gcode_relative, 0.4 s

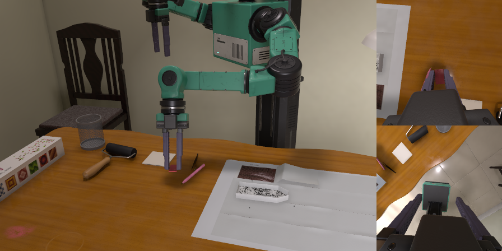R 387 -19 283, 0 0 -100, 0 -100 0, 80. L 522 335 50, 19 29 -94, 83 -56 0, 21. Camera 837 1106 513, -40 -83 -39, -89 45 -5

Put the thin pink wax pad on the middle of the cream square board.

T1 G91 G1 X-0.2 Y-0.8 Z0.5
T2 G91 G1 X-9.0 Y-89.2 Z-1.3 A0.0 B-0.2 C2.2 S15.4
